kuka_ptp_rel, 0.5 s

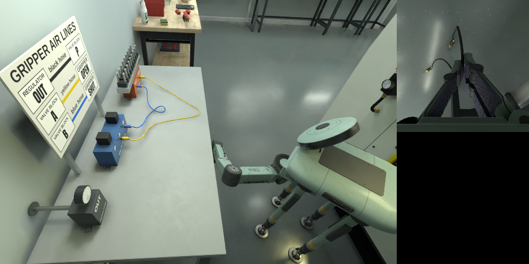R joints -61 109 108 116 -87 -58 -28, 725 56 250, 25 1 -97, 45 88 13, 4. Torso joints 103. Base. Camera 246 875 1536, 41 -57 -71, -78 -63 6

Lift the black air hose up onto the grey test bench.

PTP_REL {A1 -8.47, A2 -1.02, A3 -16.44, A4 10.31, A5 0.25, A6 -10.69, A7 -8.47}
GRIP(0.0)
